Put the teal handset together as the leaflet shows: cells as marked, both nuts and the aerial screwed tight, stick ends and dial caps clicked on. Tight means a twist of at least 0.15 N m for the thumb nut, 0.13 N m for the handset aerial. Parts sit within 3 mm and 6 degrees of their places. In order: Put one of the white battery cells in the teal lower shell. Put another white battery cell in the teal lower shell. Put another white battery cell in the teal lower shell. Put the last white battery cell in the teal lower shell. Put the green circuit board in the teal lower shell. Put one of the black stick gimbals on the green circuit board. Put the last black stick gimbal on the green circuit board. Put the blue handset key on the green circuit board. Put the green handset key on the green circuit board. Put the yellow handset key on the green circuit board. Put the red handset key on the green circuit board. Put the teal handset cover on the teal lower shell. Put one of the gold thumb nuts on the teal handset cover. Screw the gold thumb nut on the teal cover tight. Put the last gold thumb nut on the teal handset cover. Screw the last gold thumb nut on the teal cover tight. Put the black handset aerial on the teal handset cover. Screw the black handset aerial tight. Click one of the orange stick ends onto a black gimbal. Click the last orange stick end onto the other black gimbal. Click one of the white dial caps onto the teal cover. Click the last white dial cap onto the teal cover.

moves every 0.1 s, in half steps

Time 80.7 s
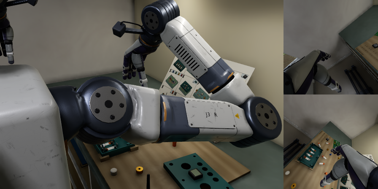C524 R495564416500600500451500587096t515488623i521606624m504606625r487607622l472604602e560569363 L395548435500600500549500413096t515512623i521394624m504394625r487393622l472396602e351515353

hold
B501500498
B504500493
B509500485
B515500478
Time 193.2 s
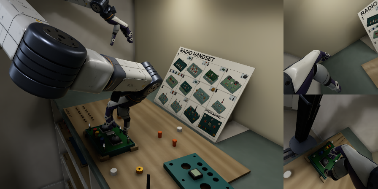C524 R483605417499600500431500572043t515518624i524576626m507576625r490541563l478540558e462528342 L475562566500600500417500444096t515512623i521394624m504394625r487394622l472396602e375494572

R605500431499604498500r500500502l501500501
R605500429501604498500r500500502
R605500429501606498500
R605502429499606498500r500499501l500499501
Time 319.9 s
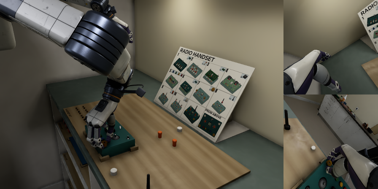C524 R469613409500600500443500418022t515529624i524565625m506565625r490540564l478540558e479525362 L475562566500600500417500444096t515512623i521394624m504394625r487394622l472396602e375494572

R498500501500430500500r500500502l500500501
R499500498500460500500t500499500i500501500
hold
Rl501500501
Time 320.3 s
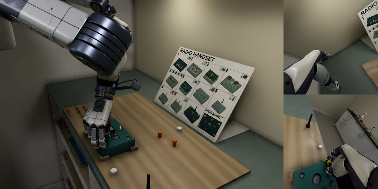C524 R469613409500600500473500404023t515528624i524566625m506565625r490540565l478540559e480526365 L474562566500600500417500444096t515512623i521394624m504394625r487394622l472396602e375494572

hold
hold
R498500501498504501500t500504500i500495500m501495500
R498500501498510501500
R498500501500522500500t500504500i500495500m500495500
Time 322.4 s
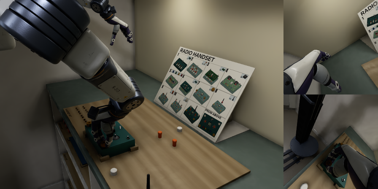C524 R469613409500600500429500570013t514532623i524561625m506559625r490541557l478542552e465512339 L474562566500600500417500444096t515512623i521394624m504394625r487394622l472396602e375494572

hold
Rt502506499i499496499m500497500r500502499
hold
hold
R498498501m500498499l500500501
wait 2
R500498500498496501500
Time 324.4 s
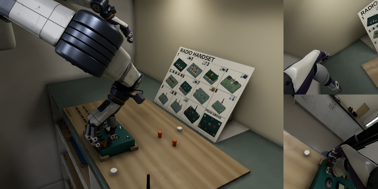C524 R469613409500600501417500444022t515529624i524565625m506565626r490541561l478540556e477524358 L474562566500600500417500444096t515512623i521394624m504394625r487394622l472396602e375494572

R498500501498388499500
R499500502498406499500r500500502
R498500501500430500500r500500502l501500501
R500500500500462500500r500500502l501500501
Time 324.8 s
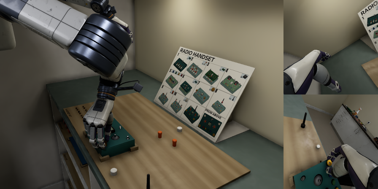C524 R469612409500600500466500406023t515528624i524565625m506565626r490541564l478540558e480527364 L474562566500600500417500444096t515512623i521394624m504394625r487394622l472396602e375494572

hold
Rr500499501l500499501
Rr500499501
hold
hold
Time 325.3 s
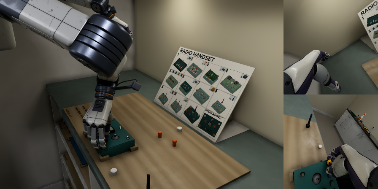C524 R469612409500600500472500404023t515528624i524565625m506565626r490540566l478539560e480527365 L474562566500600500417500444096t515512623i521394624m504394625r487394622l472396602e375494572

hold
R499502498
hold
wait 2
Rt500505500i499495500m500494500
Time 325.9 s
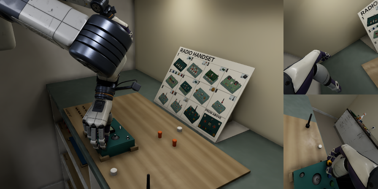C524 R469613409500600500472500404023t515528624i524565625m506565626r490540566l478539560e480527365 L474562566500600500417500444096t515512623i521394624m504394625r487394622l472396602e375494572

R500500500500502500500
R502500499500508500500t500505500i500495500m500494500
R502500499500522500500t501500500i500499500
R502500499500538500500t502510497i499495498m500495497r500500499l500501499
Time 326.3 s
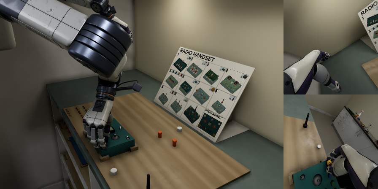C524 R469613409500600500467500406016t514530625i524561626m506560626r490540566l478539560e480527364 L474562566500600500417500444096t515512623i521394624m504394625r487394622l472396602e375494572

R502502499500564500500t503520493i498491496m500491495r500500497l501501498
R502500499500586500500t504527490i498488496m500488494l501501497
R502500499500600500500i498488496r500500497
R502500499500600500500r500500497l500500498e484478459
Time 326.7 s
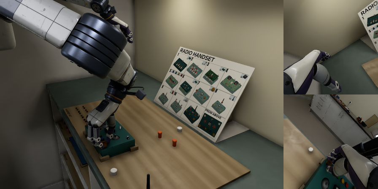C524 R469613409500600499426500433013t514532624i524560625m507560625r490540563l479540557e477526360 L475562566500600500417500444096t515512623i521394624m504394625r487394622l472396602e375494572

R500500500502598499500r500500497l500500498
R500500500502596499500r500500497l500500498
R500500500502596499500
R499500498500596500500r500501497l500501498
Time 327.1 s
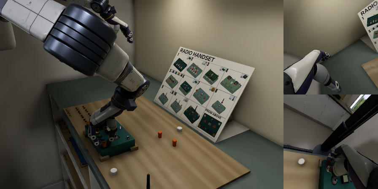C524 R469613409500600500400500498013t514532624i524560625m507559625r490540559l479540554e473521351 L475562566500600500417500444096t515512623i521394624m504394625r487394622l472396602e375495572

R499498498500596500500
R500498500502592499500
R502498499502576499500r500501499l500501498
R500500500502556499500
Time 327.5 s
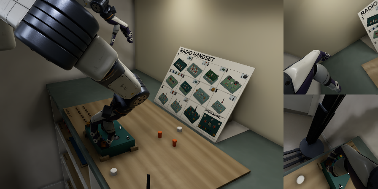C524 R469613409500600500414500551013t514532624i524561625m507560625r490541557l478541552e468515342 L474562566500600500417500444096t515512623i521394624m504394625r487394622l472396602e375495572

R500500500500542500500
R500498500500536500500r499501499
R500498500500524500500
hold
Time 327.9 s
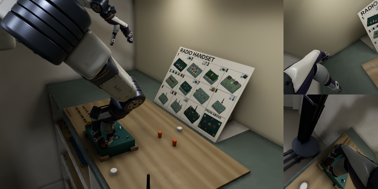C524 R469613409500600499426500568013t514532624i524560625m507560625r490542556l478542551e465512339 L475562566500600500417500444096t515512623i521394624m504394625r487394622l472396602e375494572

hold
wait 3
Rt506524490r500501499
hold
hold
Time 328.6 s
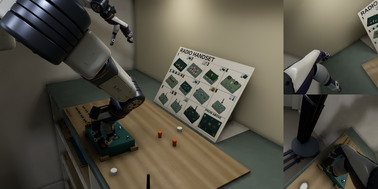C524 R469613409500600500427500568013t514533624i524561625m507560625r490543556l478542551e465512339 L475562566500600500417500444096t515512623i521394624m504394625r487394622l472396602e375494572

R500498500499498498500t502513496i499493498m499494497
R498498501501492498500t499500500i500499500m500500501r500499500
R498498501501484498500t499498500i500502500m500502500
R500500500500474500500t499496500i500504500m500504500
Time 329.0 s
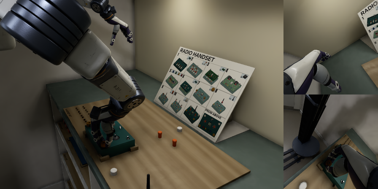C524 R469613409501600500424500566015t515531624i524561626m507560626r490542556l478542551e465513339 L475562566500600500417500444096t515512623i521394624m504394625r487394622l472396602e375494572

R501500502498454501500
R501500502498430501500t500498500m500503500e529526537
R501500502500404500500m500502500r500499504l500499501
R500500500500388500500t501500500m500502500r500499503l501498505
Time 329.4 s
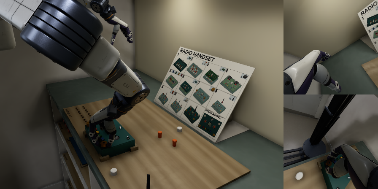C524 R469613409501600500404501528022t514528624i524565626m507565626r490541557l478541551e470517345 L474562566500600500417500444096t515512623i521394624m504394625r487394622l472396602e375494572

R498500501498380501500r500499507l500499504
R500500500498378501500l500499503
R500500500498376499500r500500503l501498503e535528565
R500500500498376499500r500500502l501499503
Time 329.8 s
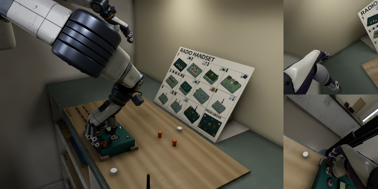C524 R469613409500600501413501451023t515528624i524565626m507566626r490540563l478539556e476524356 L474562566500600500417500444096t515512623i521394624m504394625r487394622l472396602e375494572

R500500500498376499500r500500502
R498500501498380501500r500500502l500500502
R498502501498398501500r500500502
R498500501498422501500l500500501
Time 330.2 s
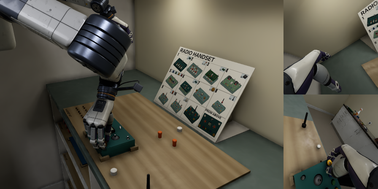C524 R469613409500600500471500404023t515528624i524565626m507566626r490540566l479538559e480527364 L474562566500600500417500444096t515512623i521394624m504394625r487394622l472396602e375495572

R500500500498456499500
hold
hold
hold
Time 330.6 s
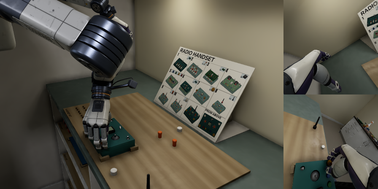C524 R469613409501600500490500401023t515528624i524565626m507566626r490540566l478539559e480527366 L475562566500600500417500444096t515512623i521394624m504394625r487394622l472396602e375495572

hold
hold
R499502498
hold
R499502498
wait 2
Rt500504501i500494500m500494500
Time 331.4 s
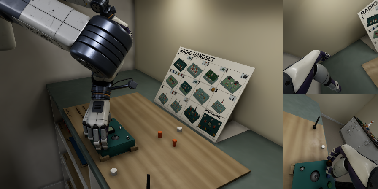C524 R469613409501600499489500401023t515528624i524565626m507566626r490540566l478539559e480527366 L474562566500600500417500444096t515512623i521394624m504394625r487394622l472396602e375495572

R500500500502502501500
R500498500502504501500t500505500i500493500m500494500
R500498500502506501500t500503499i499498499m500498499
R499500502500506500500t501512496i499494498m499494497r500500498l500501499
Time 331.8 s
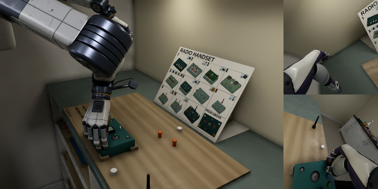C524 R469613409500600500488500401016t515530625i524560626m507561626r490540566l478539559e480527365 L474562566500600500417500444096t515512623i521394624m504394625r487394622l472396602e375495572

R499500502500506500500t502521493i498490496m499490495r500500497l501501498
R499500502500504500500t503524492i498489496m499489495l501501497
R500498500500504500500t502518494i498491497m500491496r500500497
R498498501500512500500i498491497r500500497l500500498
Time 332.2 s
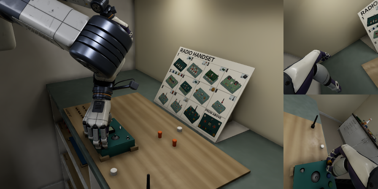C524 R469613409500600500484500401013t515532624i524560626m506561626r490540563l479540557e480527365 L475562566500600500417500444096t515512623i521394624m504394625r487394622l472396602e375495572

R498498501500524500500t501517494r500500497l500500498
R500500500500536500500r500500497l500500498
R500500500500540500500
R500498500500540500500t503518494m499490496r500501497l500501498
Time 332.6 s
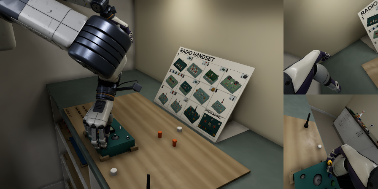C524 R469613409500600500465500406013t513532624i524559625m507562626r490540560l479540554e479527364 L475562566500600500417500444096t515512623i521394624m504394625r487394622l472396602e375495572

R498498501500540500500
R498498501500540500500
R498498501500540500500t505519494m499489495r500501498l500501498
R498498501500540500500t506521492i498491496m499488494
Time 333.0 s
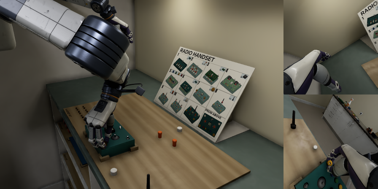C524 R469613409500600500442500419012t512533624i524558625m506561626r490541557l478541552e478527362 L475562566500600500417500444096t515512623i521394624m504394625r487394622l472396602e375495572

R498498501500540500500t507524491i497489496m499487494e496488487
R498498501502540501500t508525491m499487494r499501499
R500498500502540501500i497489496
R498498501500534500500
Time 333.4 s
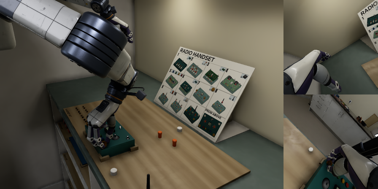C524 R469613409500600500423500436011t512533624i524558625m505561625r490542556l478542551e477525359 L475562566500600500417500444096t515512623i521394624m504394625r487394622l472396602e375494572

R498498501500524500500
R498498501500518500500
R498498501500514500500
R498498501500514500500t510524490i497488495r500501500
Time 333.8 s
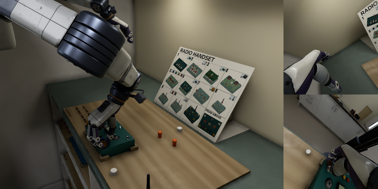C524 R469613409500600500415500448011t511534624i524558625m505561625r490542556l478542551e476524357 L475562566500600500417500444096t515512623i521394624m504394625r487394622l472396602e375494572

R498498501500514500500
R498498501502514499500
R498498501500514500500
R498498501500512500500
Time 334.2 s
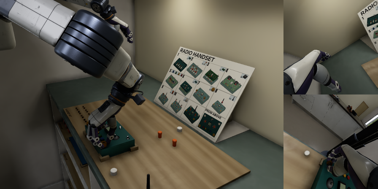C524 R469613409500600500411500455011t511533624i524558625m505561625r490543556l478542551e476524356 L475562566500600500417500444096t515512623i521394624m504394625r487394622l472396602e375494572

R498498501500514500500
R498498501502514499500t511524491
R498500501500496500500
hold
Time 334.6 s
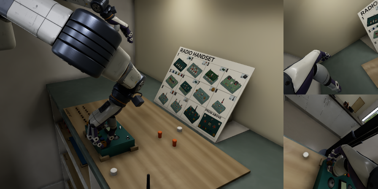C524 R469613409500600500408500461011t512533624i524557625m505561625r490543556l478542551e475524355 L475562566500600500417500444096t515512623i521394624m504394625r487394622l472396602e375494572

hold
hold
Rt511525490
R500498500500504500500
R500498500500512500500
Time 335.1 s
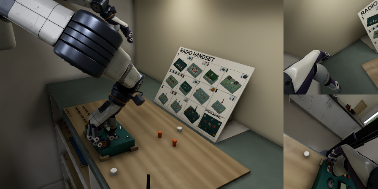C524 R469613409500600500410500457011t513533624i524558625m505561625r490543556l478542551e476524356 L475562566500600500417500444096t515512623i521394624m504394625r487394622l472396602e375494572

R500496500500518500500
R500496500500518500500
R500498500500516500500
hold
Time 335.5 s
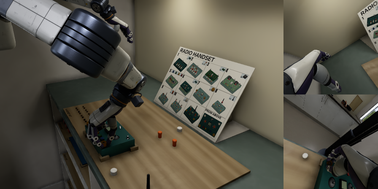C524 R469613409500600500406500466011t513533624i524558625m505561625r490543556l478542551e475523354 L475562566500600500417500444096t515512623i521394624m504394625r487394622l472396602e375494572

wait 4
R499496502
hold
hold
hold
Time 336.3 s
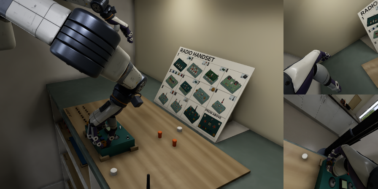C524 R469613409500600500405500468011t513533624i524558625m505561625r490543556l478542551e475523354 L475562566500600500417500444096t515512623i521394624m504394625r487394622l472396602e375494572

R499498502500486500500t507515495i498493497m500491496
R499498502500470500500t501503500i500499500m500498500
R499498504500460500500t500498500i500502500m500502500
R499498504500462500500t499496500i500503500m500504500
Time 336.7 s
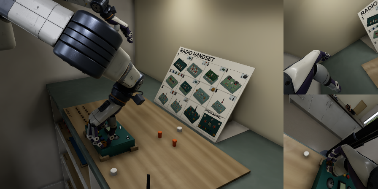C524 R469613409500600500411500454014t514531625i525559625m505562626r490543556l478542551e476524356 L475562566500600500417500444096t515512623i521394624m504394625r487394622l472396602e375494572

R497496503500472500500t500493499i500507499m500507499r500499501l500499501
R498496501i499508500r500500503
Rt501497500i499507500m501503500r500498506l501498505
Ri499503500m501500500r500499503l501499503
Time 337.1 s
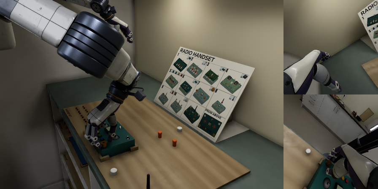C524 R469612409500600500418500443028t514525624i524568625m505569625r490542559l478540553e476525358 L474562566500600500417500444096t515512623i521394624m504394625r487394622l472396602e375494572

Rr500497504l501498504
Ri500499500r500498504l501498503
Rt501500500l501499503
hold
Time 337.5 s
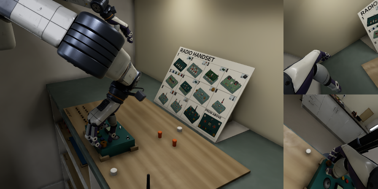C524 R469612409500600500418500443028t515525624i523568625m506568625r490539564l479538558e477525358 L474562566500600500417500444096t515512623i521394624m504394625r487394622l472396602e375494572

Rr500501502
Rl500501501
R500502500
hold
Rl500500501
hold
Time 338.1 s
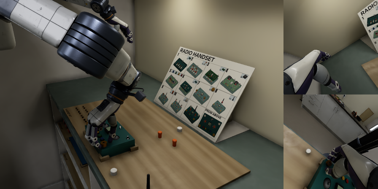C524 R469612409500600500418500443028t515526624i523568625m506568625r490540566l479539560e476525358 L474562566500600500417500444096t515512623i521394624m504394625r487394622l472396602e375494572

hold
R500496500t500488500i500512500m500512500
R499492498
R501476498m500510500
R504462493500506500500
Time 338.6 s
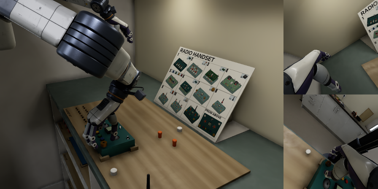C524 R469611409500600500418500443050t515515624i523579625m506579625r490540566l479539560e476524357 L475562566500600500417500444096t515512623i521394624m504394625r487394622l472396602e375494572

R522438473500524500500
R542428444500546500500
R563438416500568500500
R574460396500584500500
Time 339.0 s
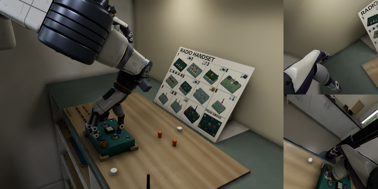C524 R474600403500600500408500460052t515514624i523580625m506580625r490540566l479539560e472514346 L474562566500600500417500444096t515512623i521394624m504394625r487394622l472396602e375494572

R581482388500590500500
R582494387500590500500
R583498389502590499500
R578500395500586500500
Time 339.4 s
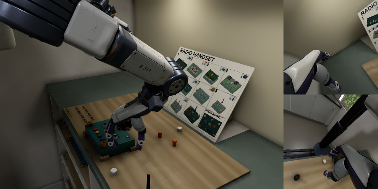C524 R491596379499600500403499525052t515514624i523580625m506580625r490540566l479539560e463505336 L474562566500600500417500444096t515512623i521394624m504394625r487394622l472396602e375494572

R569506406499576498500
R555514424499562498500
R536520450499540498500
R518524476500520500500
